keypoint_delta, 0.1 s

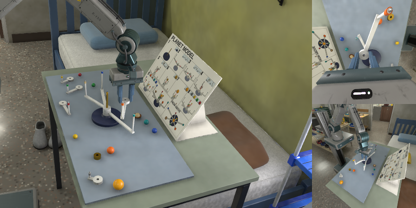R -49 696 1062, 0 100 0, -93 0 -38, 29. Base. Camera 865, 5 56 83, 100 -9 0

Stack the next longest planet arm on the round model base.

R460491543473500488526500510 B500500500
